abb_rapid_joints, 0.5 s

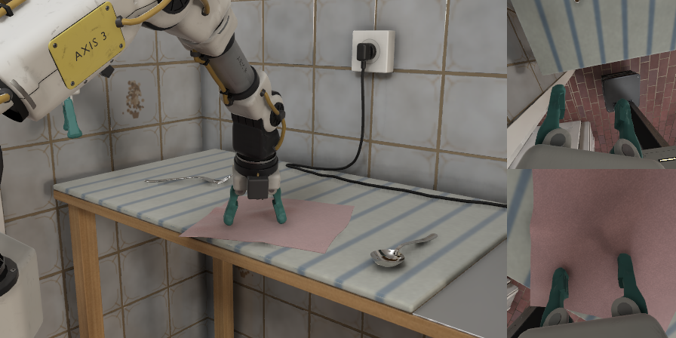R joints 4 50 17 81 -5 38 -37, 583 -71 15, 19 20 -96, 72 -69 0, 72. L joints 12 19 -6 102 7 55 -46, 470 285 139, 9 -4 -99, -43 -90 0, 72. Torso joints 622. Camera -87 -669 320, 72 65 -24, 67 -75 -1
T_ROB_R: MoveAbsJ [3.7,50.0,17.3,80.5,-4.7,38.4,-36.7], vmax, fine, tool0;
T_ROB_R: g_MoveTo 72.0;
T_ROB_L: MoveAbsJ [11.5,18.9,-5.5,102.2,6.8,54.5,-46.2], vmax, fine, tool0;
T_ROB_L: g_MoveTo 72.0;
Set_torso [621.6];

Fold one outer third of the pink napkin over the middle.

T_ROB_R: MoveAbsJ [-4.8,44.4,9.7,82.0,-3.4,34.9,-15.9], vmax, fine, tool0;
T_ROB_R: g_MoveTo 47.7;
T_ROB_L: MoveAbsJ [11.5,18.8,-5.5,102.3,6.8,54.5,-46.2], vmax, fine, tool0;
